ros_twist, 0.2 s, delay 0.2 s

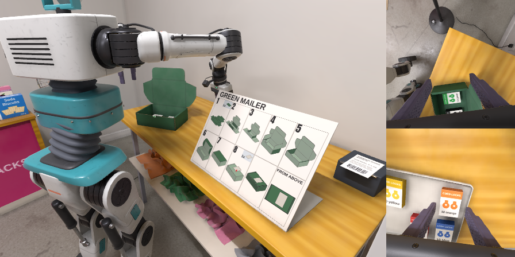R 566 -382 855, 16 -13 -98, 65 76 0, 70. L 524 174 1005, 0 0 -100, 100 0 0, 90. Base. Camera -468 -657 1264, 83 37 -42, 39 -92 -3

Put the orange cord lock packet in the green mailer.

right_twist: {linear: {x: 0.019, y: -0.017, z: -0.096}, angular: {x: 0.00, y: 0.00, z: 0.00}}
right_gripper: {position: 0.065}
left_twist: {linear: {x: 0.000, y: 0.000, z: 0.000}, angular: {x: 0.00, y: 0.00, z: 0.00}}
left_gripper: {position: 0.090}
cmd_vel: {linear: {x: 0.000, y: 0.000}, angular: {z: 0.00}}
